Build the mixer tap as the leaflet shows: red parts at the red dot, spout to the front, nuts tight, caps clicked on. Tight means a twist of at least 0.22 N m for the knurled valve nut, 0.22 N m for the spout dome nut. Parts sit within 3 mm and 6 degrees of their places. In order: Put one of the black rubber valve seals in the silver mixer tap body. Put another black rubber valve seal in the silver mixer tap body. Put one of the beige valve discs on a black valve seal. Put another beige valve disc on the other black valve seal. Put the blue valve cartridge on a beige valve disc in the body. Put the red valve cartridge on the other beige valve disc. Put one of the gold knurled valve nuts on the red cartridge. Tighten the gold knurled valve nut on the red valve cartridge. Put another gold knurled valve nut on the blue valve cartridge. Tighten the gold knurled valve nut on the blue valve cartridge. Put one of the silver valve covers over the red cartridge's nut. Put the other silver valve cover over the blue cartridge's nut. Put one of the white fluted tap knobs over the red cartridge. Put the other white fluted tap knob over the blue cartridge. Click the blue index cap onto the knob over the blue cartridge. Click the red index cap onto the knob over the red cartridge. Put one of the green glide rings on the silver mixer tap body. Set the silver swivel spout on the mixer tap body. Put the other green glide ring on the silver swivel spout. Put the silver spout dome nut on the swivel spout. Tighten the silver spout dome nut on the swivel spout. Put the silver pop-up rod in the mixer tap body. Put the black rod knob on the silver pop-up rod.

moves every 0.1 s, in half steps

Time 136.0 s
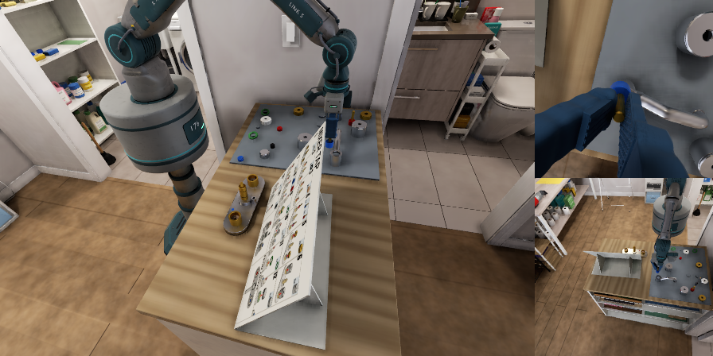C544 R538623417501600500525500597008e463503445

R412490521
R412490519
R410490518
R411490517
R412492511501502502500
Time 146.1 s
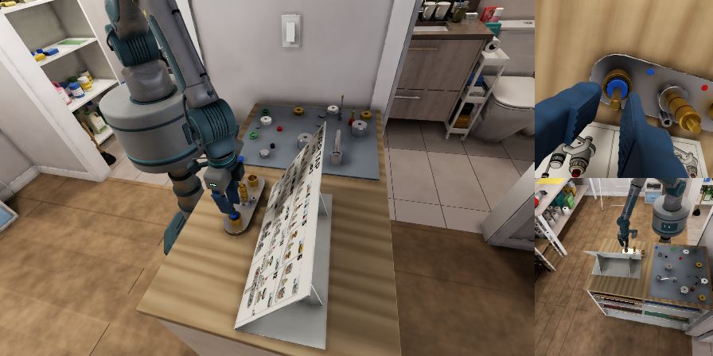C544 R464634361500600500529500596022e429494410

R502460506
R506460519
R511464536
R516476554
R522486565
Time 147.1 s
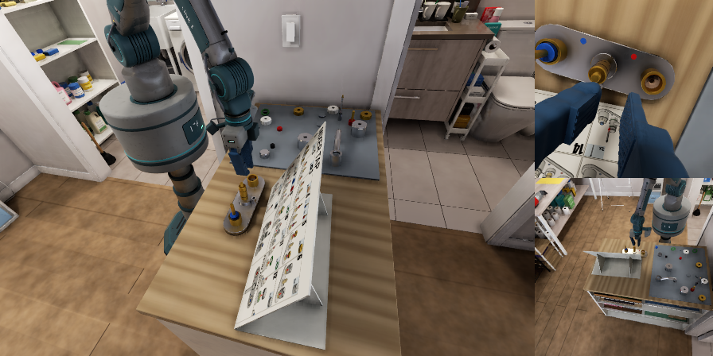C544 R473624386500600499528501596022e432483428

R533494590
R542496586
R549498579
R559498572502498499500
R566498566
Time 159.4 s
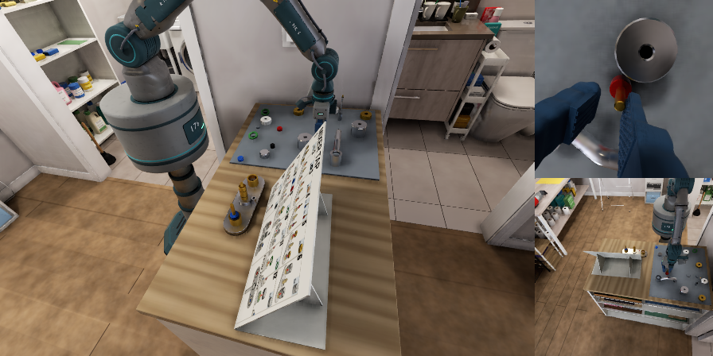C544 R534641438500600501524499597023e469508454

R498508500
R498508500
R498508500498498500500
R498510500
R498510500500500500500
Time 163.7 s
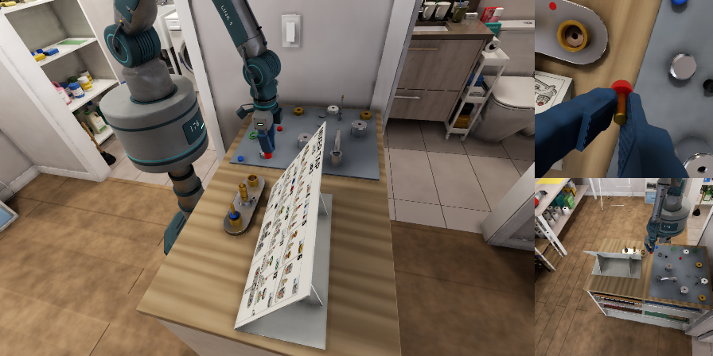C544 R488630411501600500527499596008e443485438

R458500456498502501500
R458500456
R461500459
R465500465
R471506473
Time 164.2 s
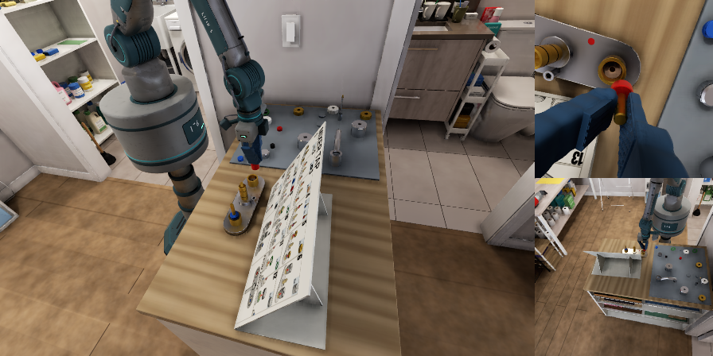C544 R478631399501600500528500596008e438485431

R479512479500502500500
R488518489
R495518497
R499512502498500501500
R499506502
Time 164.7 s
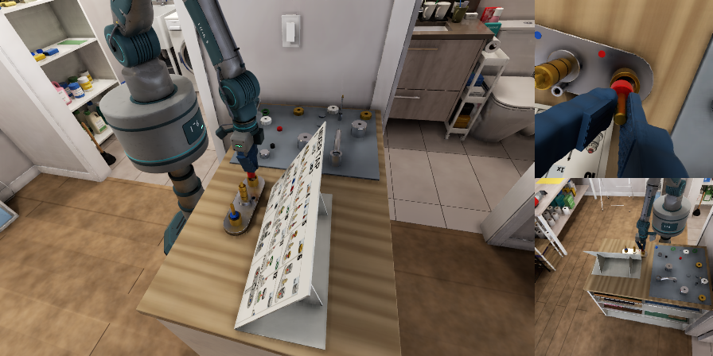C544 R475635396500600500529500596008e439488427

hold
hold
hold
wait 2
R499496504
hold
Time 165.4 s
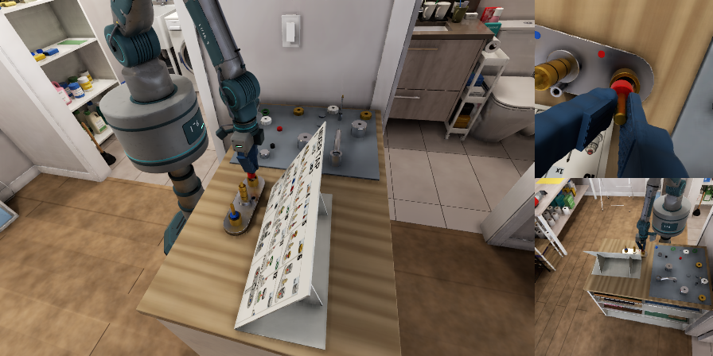C544 R475635396500600500529500596008e439488427

hold
hold
R499500504
R500504506
R500510506
R501510504
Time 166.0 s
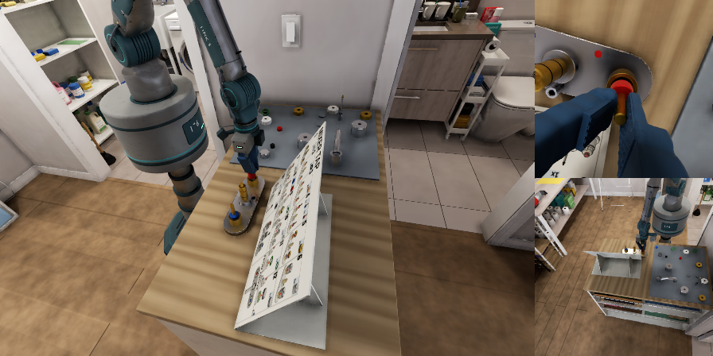C544 R476637397500600500529500596008e440489427

R501506502
hold
hold
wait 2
R499498502
R497500503
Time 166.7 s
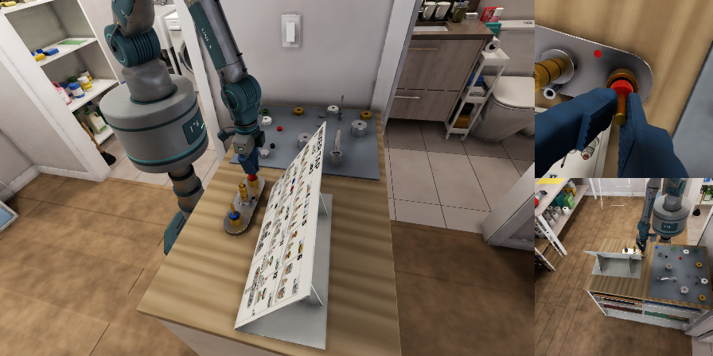C544 R476638397500600500529500596008e440490427

hold
R499500502
R499500502
R499502502
hold
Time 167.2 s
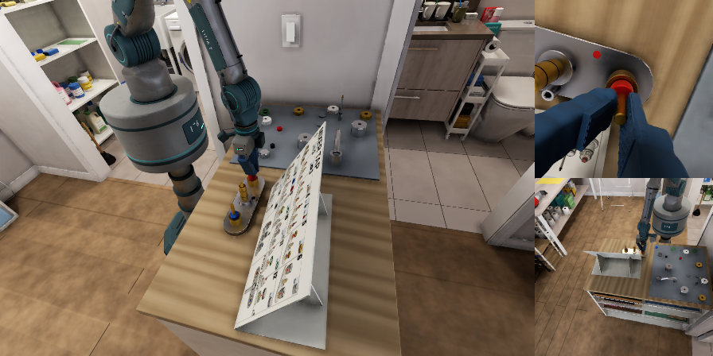C544 R476639397500600500529500596008e441490426

R499500502
R499500502
R499502502
hold
R499500502
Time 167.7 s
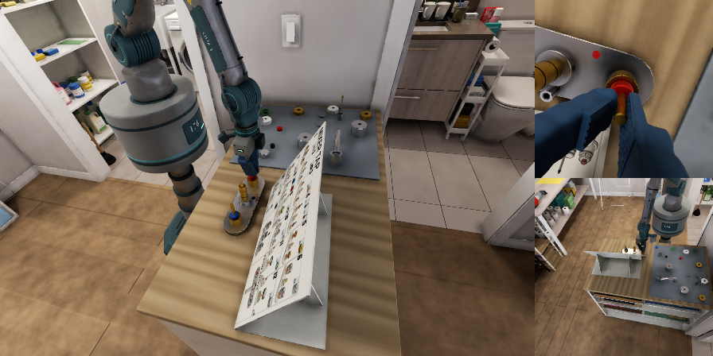C544 R476640397500600500529500596008e441491426

R499500502
R499502502
R499502502
hold
R499500502
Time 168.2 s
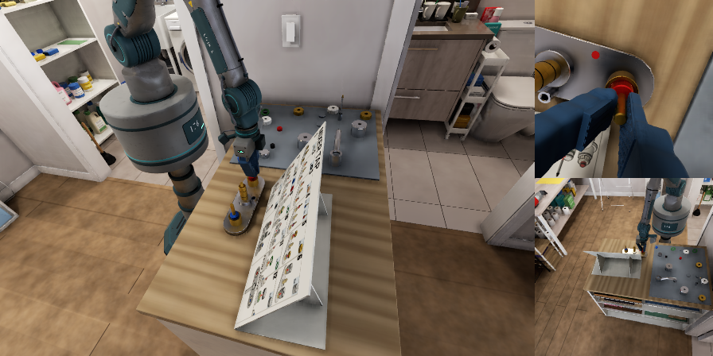C544 R476641397500600500529500596008e442491426

R499500502
R499502502
hold
R499500502
R499498502
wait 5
R499498502500500500515
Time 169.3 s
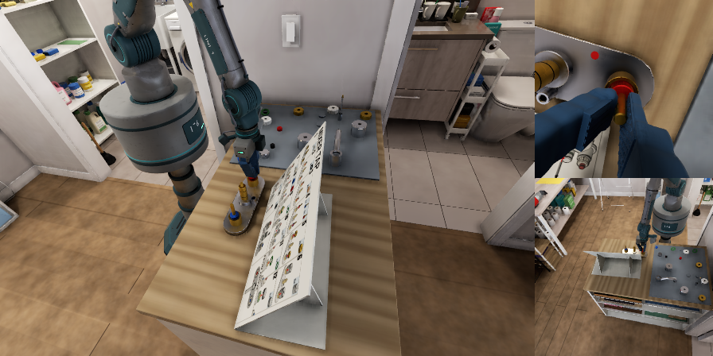C544 R476641397500600500529500596008e442492425

hold
hold
hold
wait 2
R499496502
R499496504
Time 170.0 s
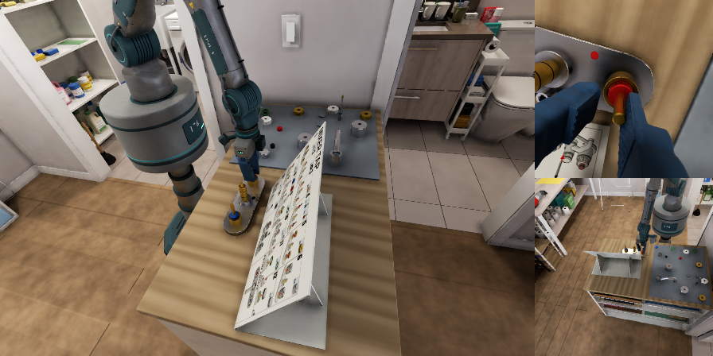C544 R476641397500600500529500596023e442492425

R500492506
R500480508
R500472506
R497480505
hold
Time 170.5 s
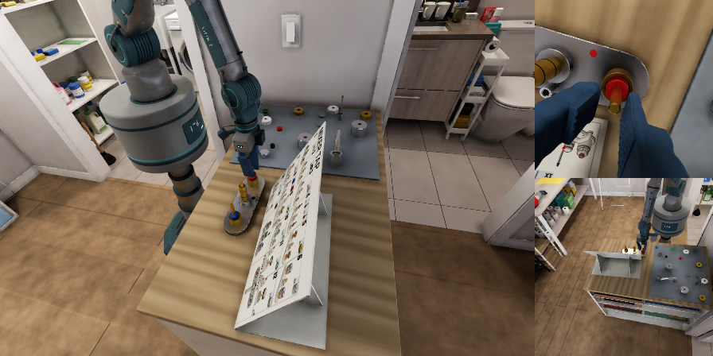C544 R476637398500600500529500596023e440489428

hold
R501496502500500500530
R499492502
R499490502
R498488501
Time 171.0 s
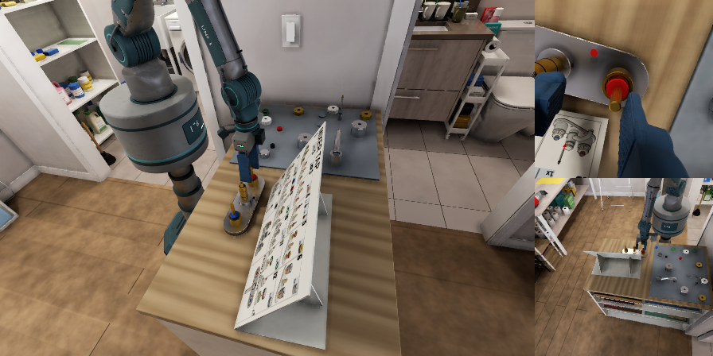C544 R476637398500600500529500596053e440489428

R498484501
R499482502
R499478504
R500476506
R502474514
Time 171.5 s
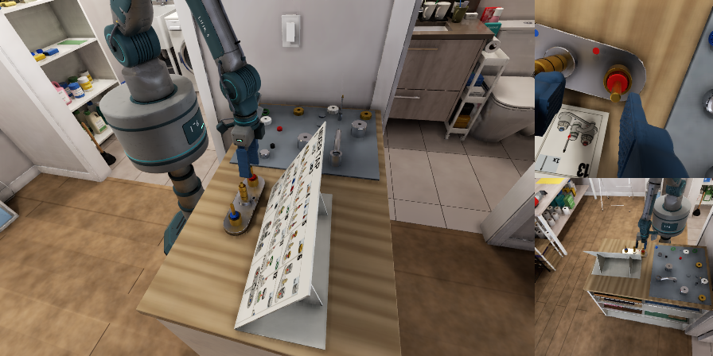C544 R476632399500600500529500596053e438486430

R505478524
R509482531500492500500
R511488536500482500500
R513492540500476500500
R514494542500472500500
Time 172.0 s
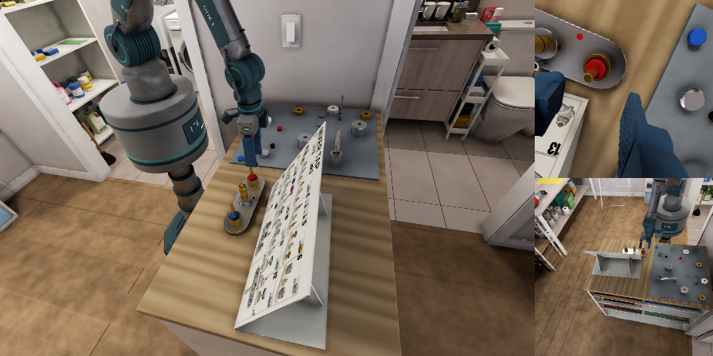C544 R479629407500600500516500599053e438483435

R515494546500468500500
R517494550500466500500
R518496551500466500500
R519496552502464500500
R517496553502464500500
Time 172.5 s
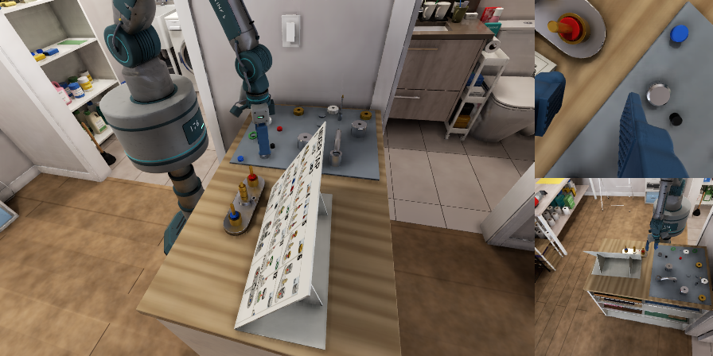C544 R484628420500600500484500599053e441482442

R516496552500466500500
R517496552500466500500
R518496552500466500500
R517496552501466498500
R516498552501464498500
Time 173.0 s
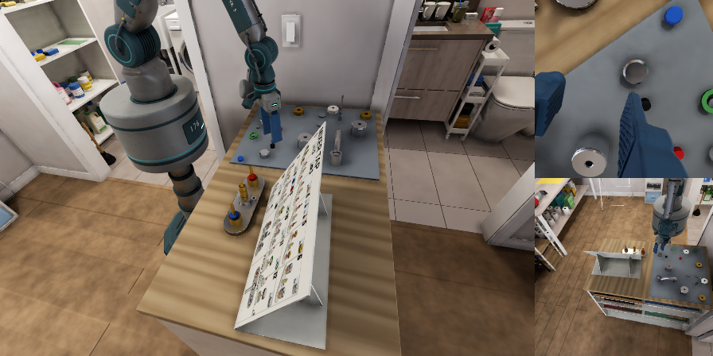C544 R489628433500600499455501589053e444481450

R515498549502464501500
R516500550502466501500
R515500550501466498500
R515502551501466498500
R516502550500466500500
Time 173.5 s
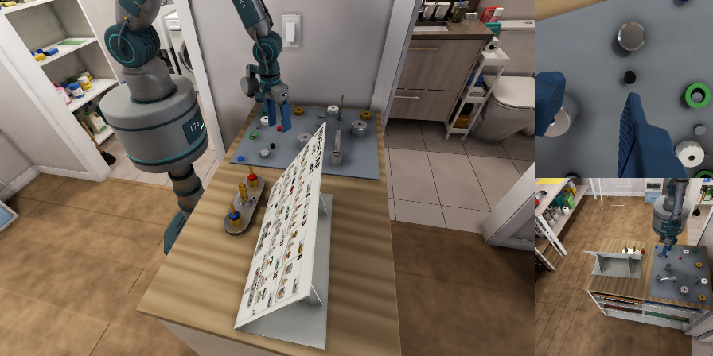C544 R494628446500600500429500570053e447481458

R517502549500466500500
R516502550500464500500
R516504551502464499500
R516504550502466499500
R516502549500466500500
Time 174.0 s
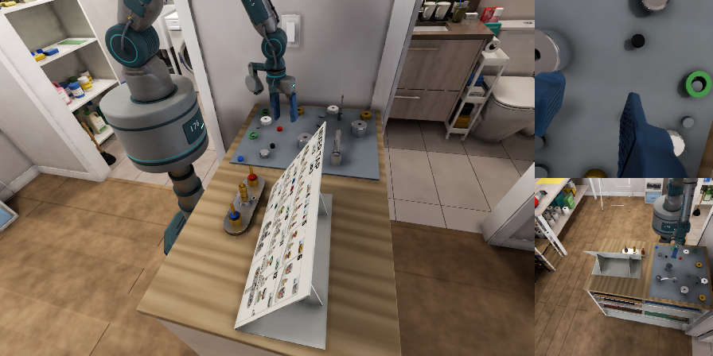C544 R498630459500600500410500544053e450483465

R516502548500466500500
R516502550502466499500
R514502550502464499500
R515502550500466500500
R516504550500472500500
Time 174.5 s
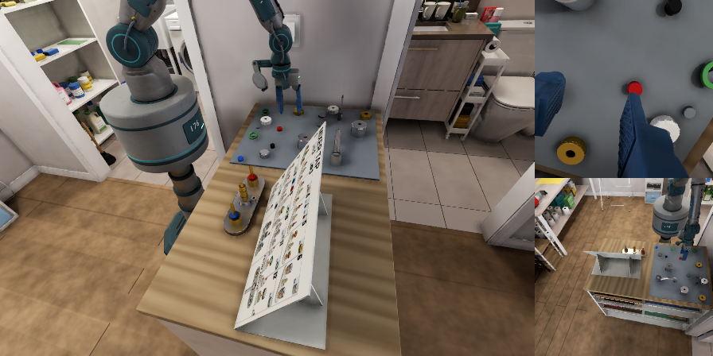C544 R503631473500600499401500514053e453485473

R516504550502480500500
R516502549502490500500
R516502549
R515504549
R515502549
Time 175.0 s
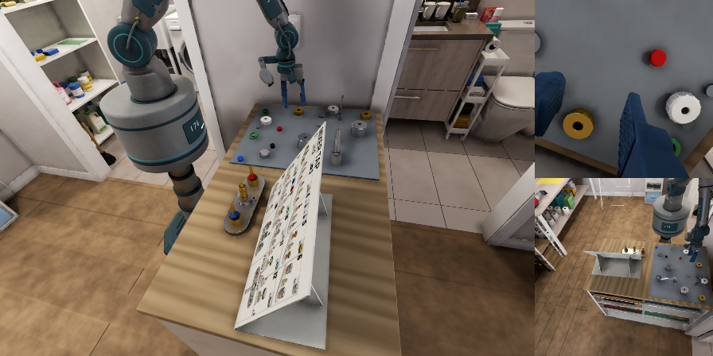C544 R508633486499600500400499507053e456488481

R515502547
R515502547
R513504545
R513504543
R511508539
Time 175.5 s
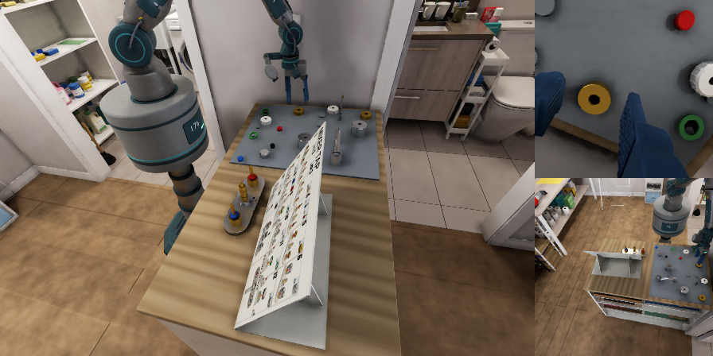C544 R512634498499600500400499507053e458491488

R510512533
R506516524
R503520516
R501522508
R500522504
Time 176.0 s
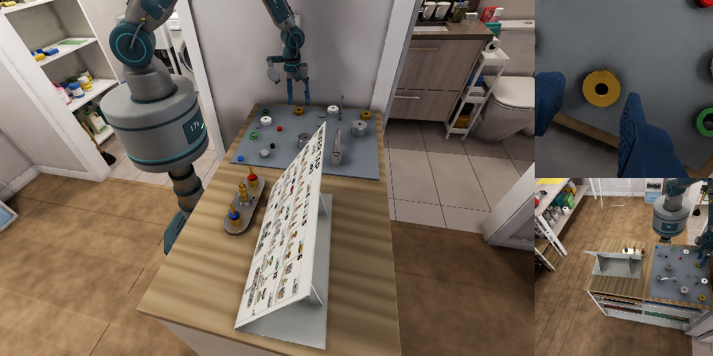C544 R514639503499600500400499507053e461496492

R498518500
R498514498
R498510498
R498510498
R498506500
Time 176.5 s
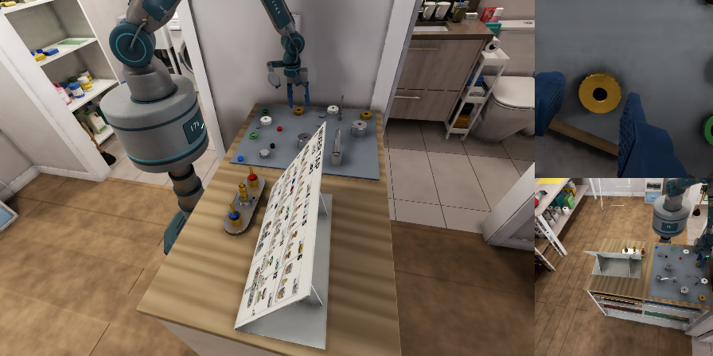C544 R514644503500600500400500507053e463499492

R498502500
hold
R496498498
hold
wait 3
R498496496
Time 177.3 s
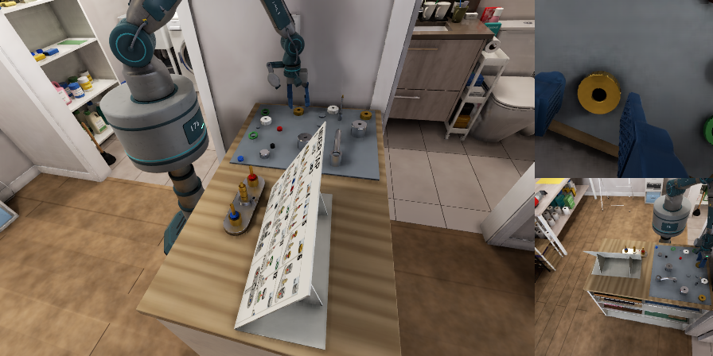C544 R514644503500600500400500507053e464499492

R498496494
hold
hold
hold
R498506504
R500516506
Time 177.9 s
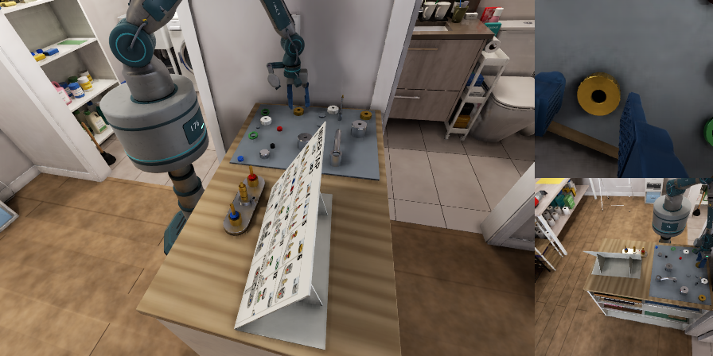C544 R514645504500600500400500507053e464500492

R500524506500498498500
R500526504
R498522502
R498516498
R498508498
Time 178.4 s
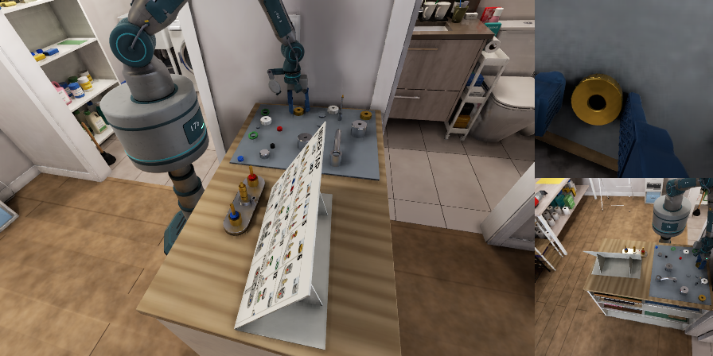C544 R514652504500600500400500506053e467504494

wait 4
R498498498
hold
R498500498
hold
R498500500
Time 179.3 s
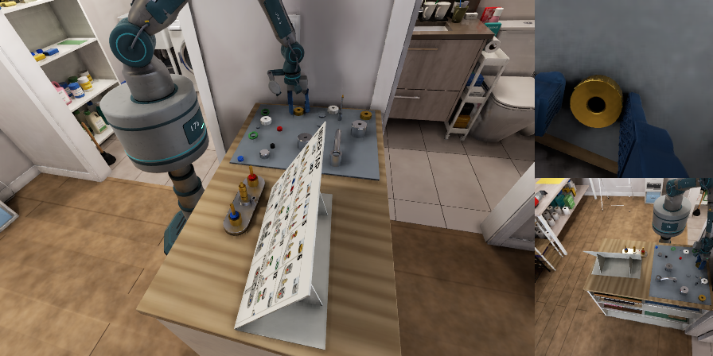C544 R514652504500600500400500506053e467505494

hold
R498500498
R498500498
hold
hold
R498500498
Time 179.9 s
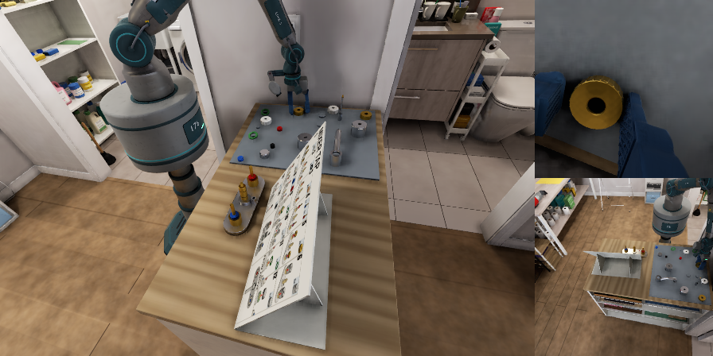C544 R515653504500600500400500506053e468505494

hold
R498498498
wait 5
R498496498500500500484
R500496498
hold
hold
hold
hold
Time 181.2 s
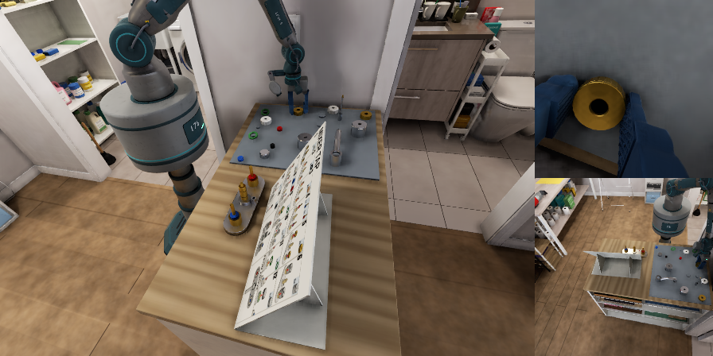C544 R515653504500600500400500506043e468506494

R498496500500500500493
hold
hold
hold
R498494498
R498490498
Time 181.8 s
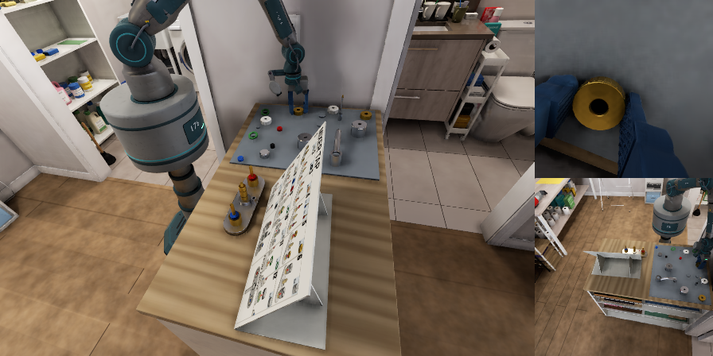C544 R515652504500600500400500506043e468505494

R498484498
R498478498
R498470498
R496462498
R493456492
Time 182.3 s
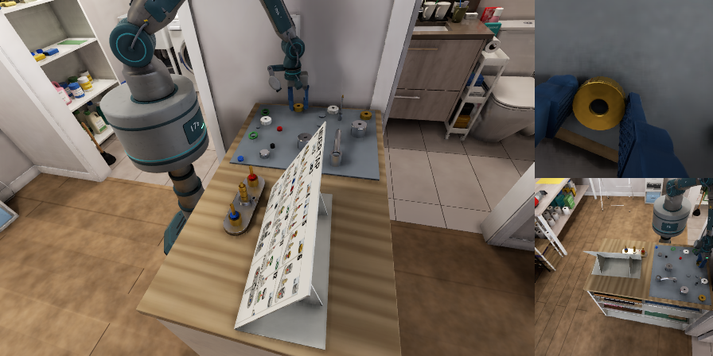C544 R515648504500600500400500506043e465501493

R493456482
R486462465
R479470451
R474476440
R474482434
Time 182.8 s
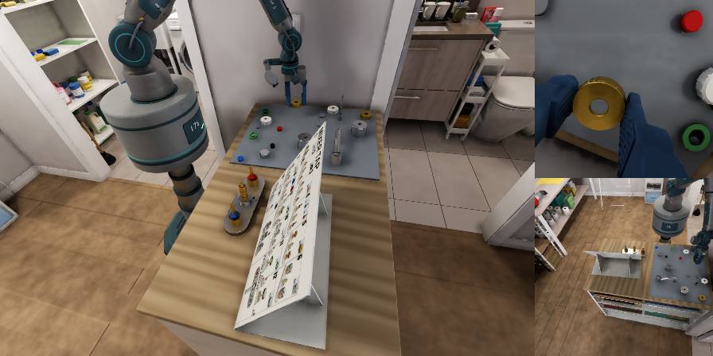C544 R511638495500600500400500506043e460493487

R475484429
R475484429500502500500
R471484430498510500500
R471484430498518500500
R471484430498524500500
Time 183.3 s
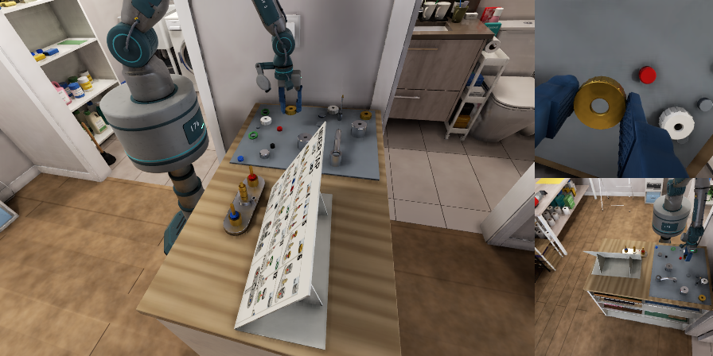C544 R505635477500600500401500513042e456488476

R473484431500530500500
R473484432500532500500
R473484431500532500500
R472484431498532501500
R472484431498532501500
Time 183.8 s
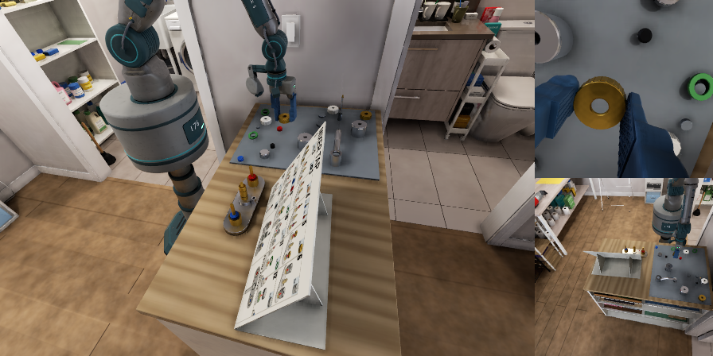C544 R499631460501600501407500538042e451484465

R472484432498532501500
R471486432500532500500
R471488431500532500500
R471490433498532501500
R470492432498532501500
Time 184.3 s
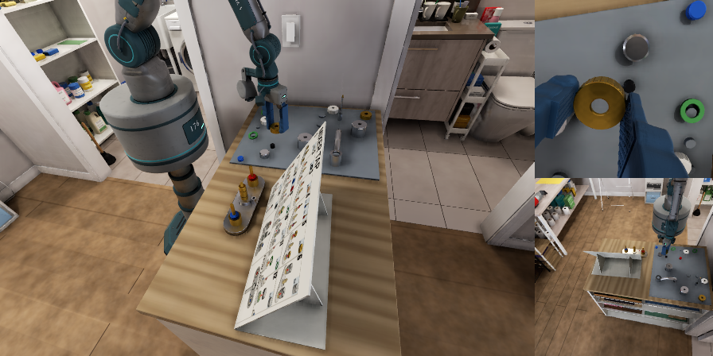C544 R491628440500600501425500566042e445481454

R468496433497532500500
R465498433497532500500
R464498435500532500500
R464496436500532500500
R465496436499532502500
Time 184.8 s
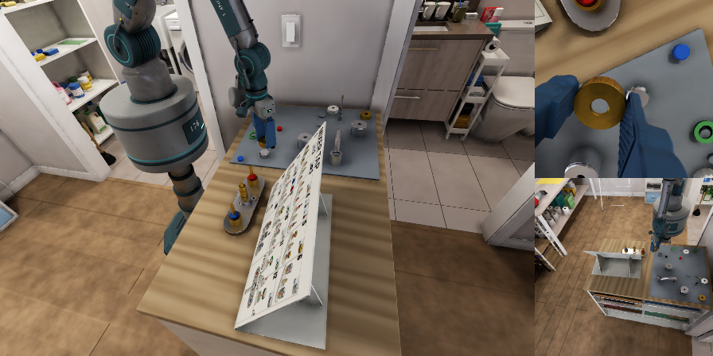C544 R482628422501600501447500585042e440481444

R467496437497532501500
R470498443497528501500
R473498450498524499500
R477496456500522500500
R482498462500514500500
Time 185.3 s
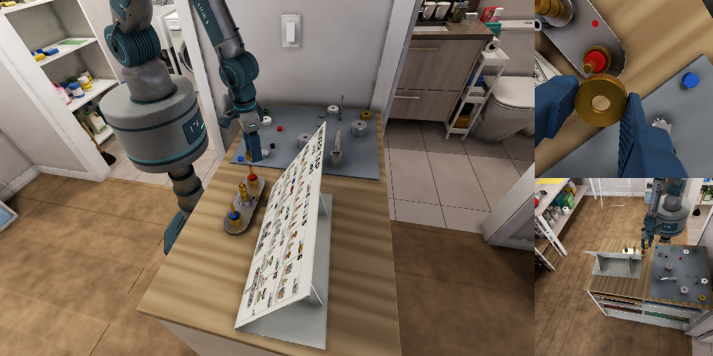C544 R475628407500600500470500595042e436481436

R484500470497506501500
R487506480
R493510490
R497510497500500500500
R498506501
